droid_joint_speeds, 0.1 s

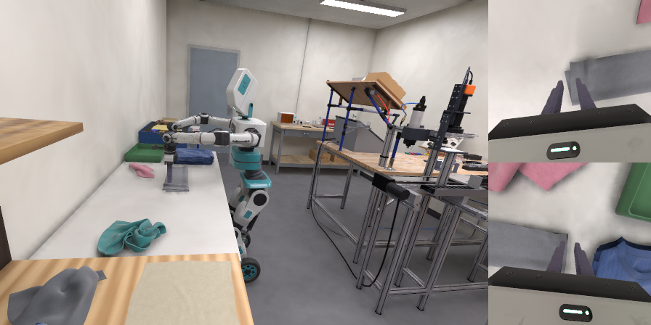R joints 97 16 -107 62 -77 80 42, 578 -115 883, 0 -1 -100, 4 -100 1, 24. L joints 100 47 -106 76 102 -81 -152, 546 322 898, 0 -7 -100, 3 -100 7, 32. Torso joints 332. Base. Camera 397 1733 1455, -19 -94 -29, -98 17 9

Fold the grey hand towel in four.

[0.26, 0.28, 0.10, 0.25, 0.08, 0.24, -0.56, 0.81, 0.17, 0.19, -0.20, 0.32, 0.10, 0.07, 0.13, 0.75, -0.002, 0.000, 0.000, 0.00]
